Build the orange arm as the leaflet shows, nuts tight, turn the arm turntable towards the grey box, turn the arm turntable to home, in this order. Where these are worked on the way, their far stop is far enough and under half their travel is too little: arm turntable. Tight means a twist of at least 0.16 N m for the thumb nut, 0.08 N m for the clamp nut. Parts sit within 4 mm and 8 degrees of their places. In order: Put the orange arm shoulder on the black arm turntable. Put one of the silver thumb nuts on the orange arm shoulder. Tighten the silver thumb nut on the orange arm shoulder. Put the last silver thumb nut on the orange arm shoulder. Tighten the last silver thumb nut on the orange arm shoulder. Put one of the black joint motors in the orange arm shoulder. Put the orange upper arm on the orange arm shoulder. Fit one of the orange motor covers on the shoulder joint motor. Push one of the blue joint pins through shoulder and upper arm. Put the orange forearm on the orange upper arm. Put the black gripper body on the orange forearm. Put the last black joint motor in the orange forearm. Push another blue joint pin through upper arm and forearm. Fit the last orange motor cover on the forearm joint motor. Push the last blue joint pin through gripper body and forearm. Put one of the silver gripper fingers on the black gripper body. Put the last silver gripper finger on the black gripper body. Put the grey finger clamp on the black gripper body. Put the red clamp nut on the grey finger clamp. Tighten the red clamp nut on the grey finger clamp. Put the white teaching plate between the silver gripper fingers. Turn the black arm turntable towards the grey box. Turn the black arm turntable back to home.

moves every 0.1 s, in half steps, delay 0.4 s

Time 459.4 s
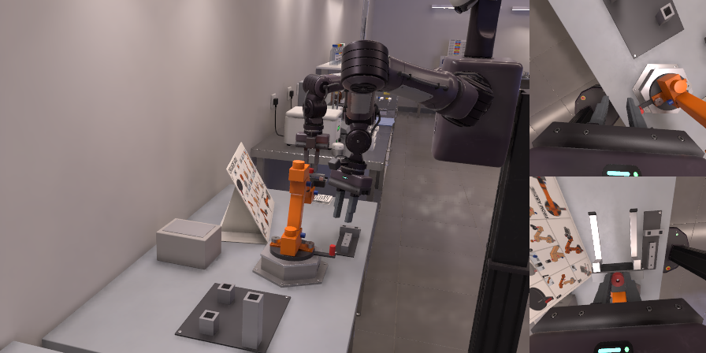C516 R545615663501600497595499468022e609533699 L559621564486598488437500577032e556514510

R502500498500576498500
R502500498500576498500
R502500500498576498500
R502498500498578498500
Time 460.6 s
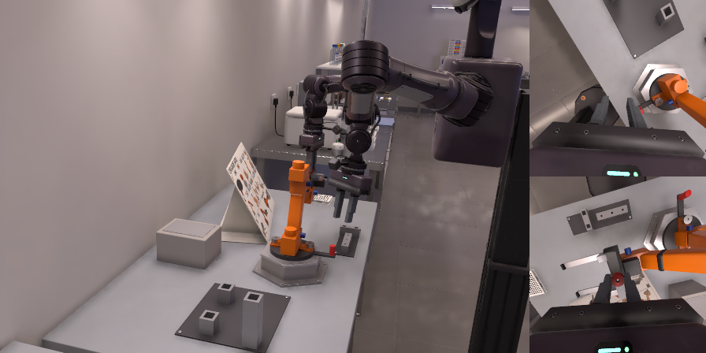C516 R545615663499600494453494412022e611537700 L559621564486598488436500577032e556514510

R504498500500500500515
R504498500500500500513
hold
hold
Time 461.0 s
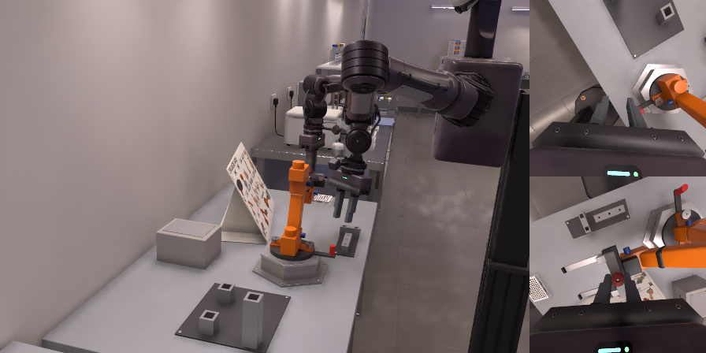C516 R545615663500600494450495413022e611537700 L559621564486598488437500577032e556514510

hold
hold
hold
hold
hold
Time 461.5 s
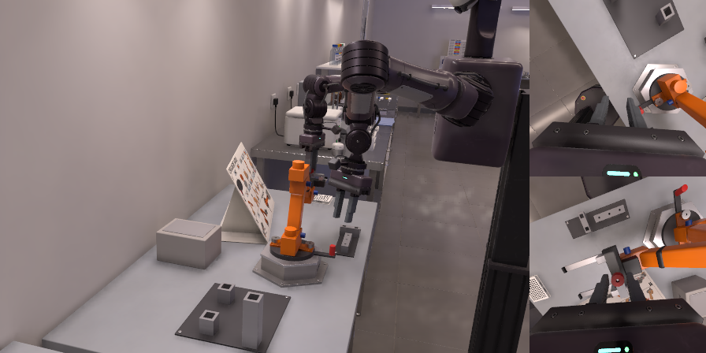C516 R545615664500600494450494413035e611537700 L559621564486598488437500577032e556514510

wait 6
R502500500502500500500
Re496490496
hold
R502498500502500502500e496488498
Re498486496
hold
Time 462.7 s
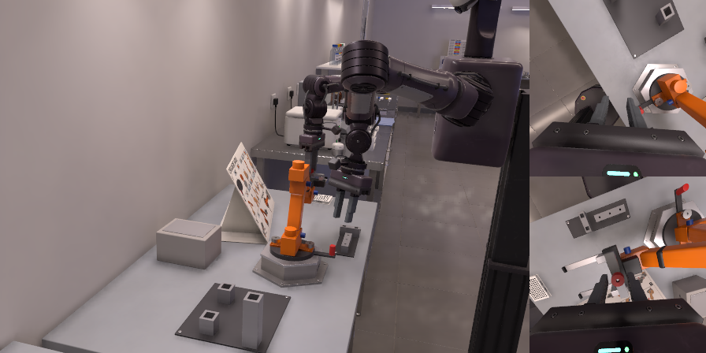C516 R545615664500600495450495413035e611537700 L559621564486598488436500577032e556514510

hold
hold
hold
R504498500500496500500
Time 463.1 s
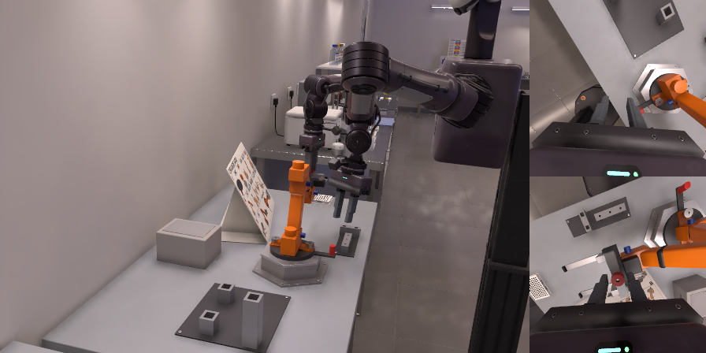C516 R545615664499600496450496413035e610535700 L559621564486598488436500577032e556514510

R504498500500474500500
R504498500502452502500
R502498498502442502500
R502500500502440502500
R502498500500440504500
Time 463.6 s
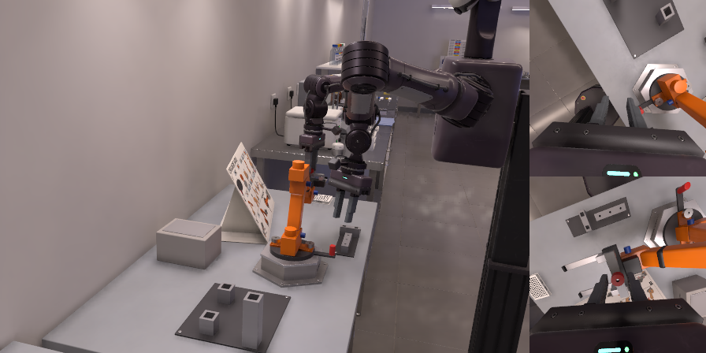C516 R545615664499600496451496413035e610534700 L559621564486598488436500577032e556514510

R502498500500440502500
R502498500502442502500
R502498498502442504500
R504498498500440502500
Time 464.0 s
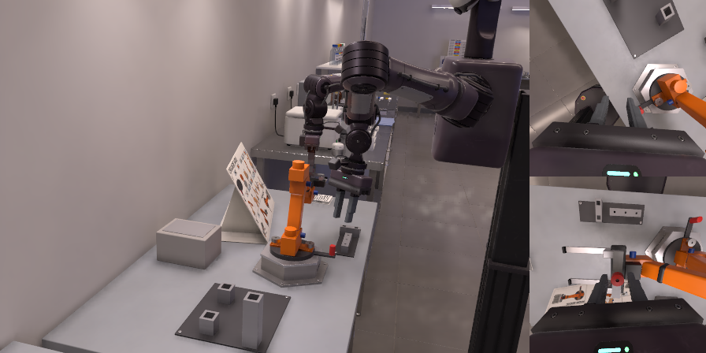C516 R545615663499600496491496400035e610533699 L559621564486598488437500577032e556514510

R504500500500440502500
R502500500502440504500
R504498500502440502500
R504498500502442502500
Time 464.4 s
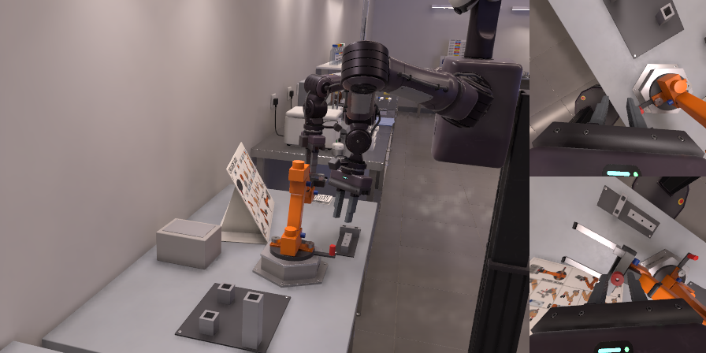C516 R545615663499600496536497407035e610531699 L559621564486598488437500577032e556514510

R502498500500442502500
R504498500500440502500
R504498500502440504500
R502498500502440504500
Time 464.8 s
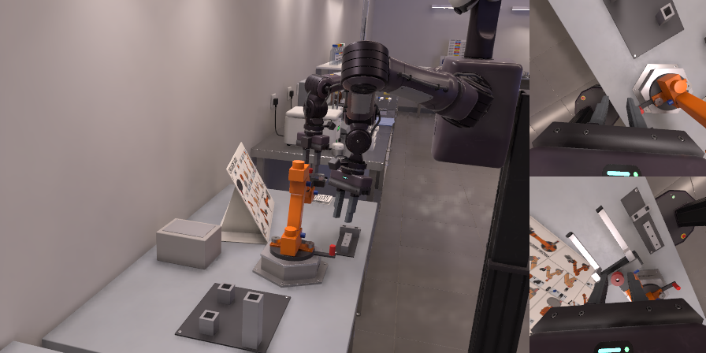C516 R545615663499600497575498434035e610530699 L559621564486598488437500577032e556514510

R502500500500442502500
R502500500500442502500
R502498500502440502500
R504498500502440502500
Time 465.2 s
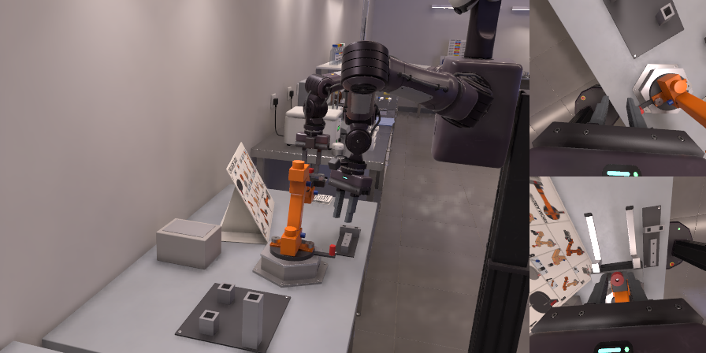C516 R545615663499600497597500474035e610528699 L559621564486598488437500577032e556514510

R504498500500442504500
R504498500500440504500
R504498500502440502500
R502498498502440502500
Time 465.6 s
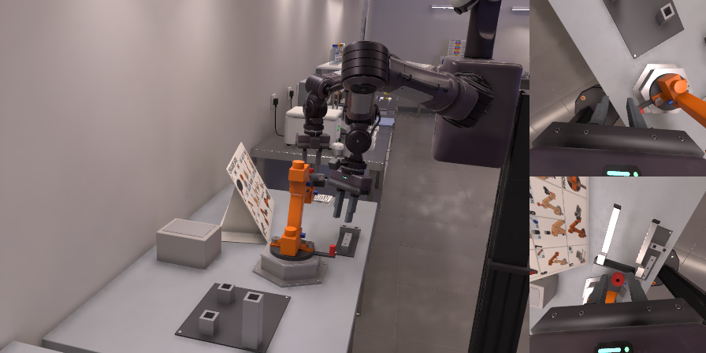C516 R545615663499600497598502520035e610526698 L559621564486598488437500577032e556514510

R502500500502442502500
R502498500500446502500
R502498500500466502500
hold
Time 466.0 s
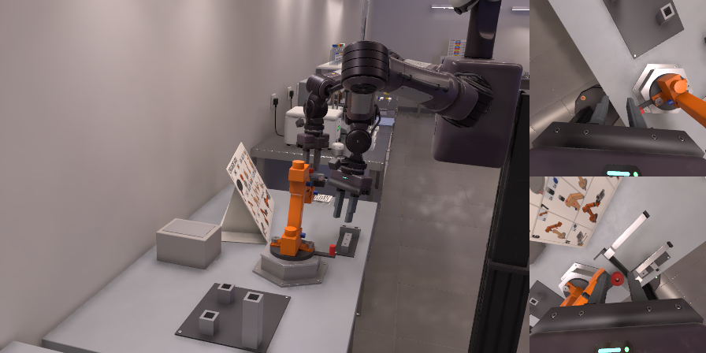C516 R546615663498600497579503562035e610524698 L559621564486598488437500577032e556514510

hold
hold
R504498498500500500500
hold
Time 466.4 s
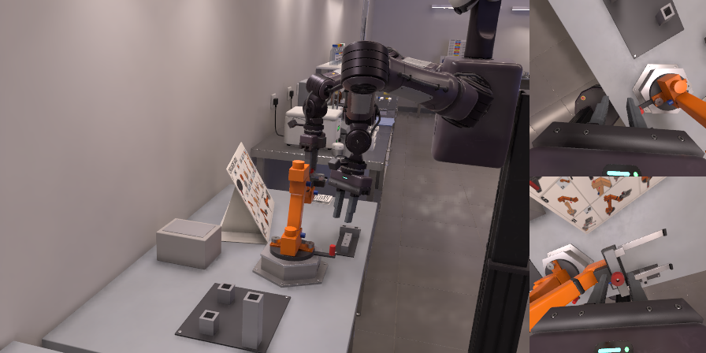C516 R546615663498600496550504586035e609522698 L559621564486598488437500577032e556514510

hold
hold
R502500500500500500496
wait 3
R504498500500500500496
R504498500500500500496
R504498500500500500496
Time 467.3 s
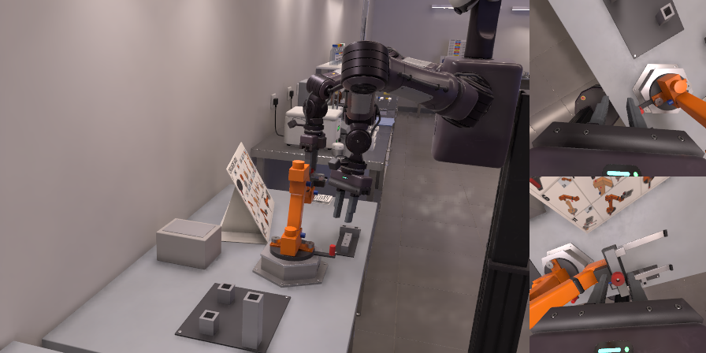C516 R546615663498600497550504587035e609522697 L559621564486598488437500577032e556514510

R502498500500500500496
R502498500500500502496
R504500500500500502496
hold
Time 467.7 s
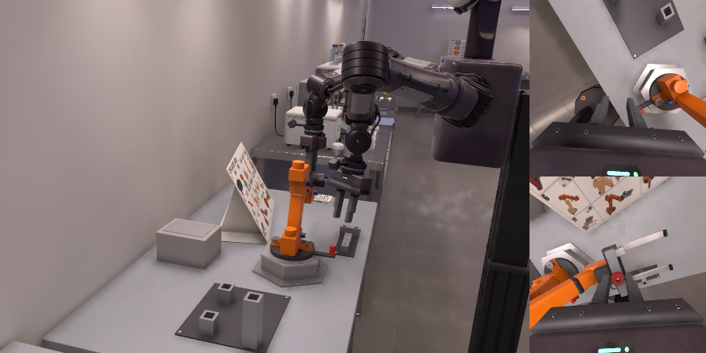C516 R546615663498600497550504587027e609522697 L559621564486598488437500577032e556514510

R502498500500500500496
hold
hold
hold
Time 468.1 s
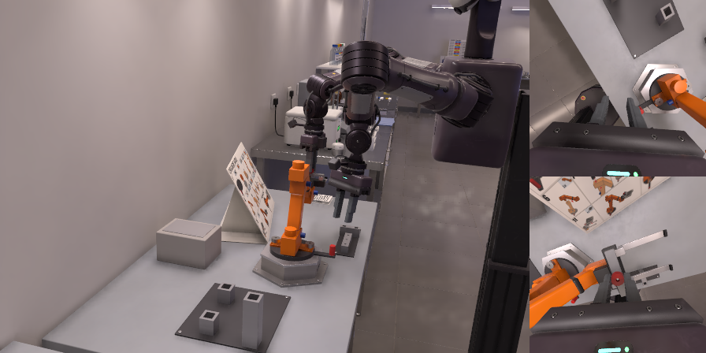C516 R546615663498600497550504587022e610522698 L559621564486598488437500577032e556514510

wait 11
R504500500500518500500
R504500500498550498500
R504500500498570498500
R502500500498576498500
R502498500498576496500
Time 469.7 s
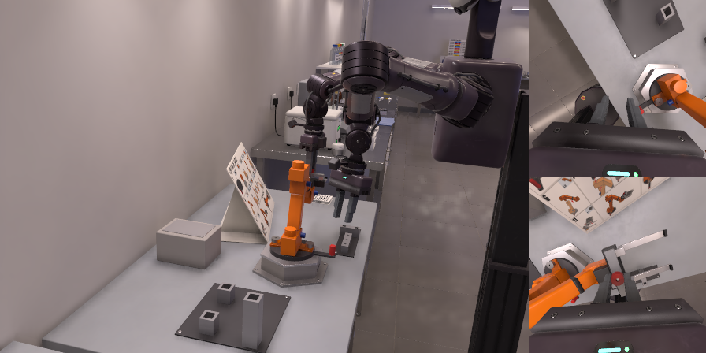C516 R546615663498600497550504587022e610522698 L559621564486598488437500577032e556514510

R502498500500578496500
R502498500500578498500
R502500500498576498500
R502500500498576498500
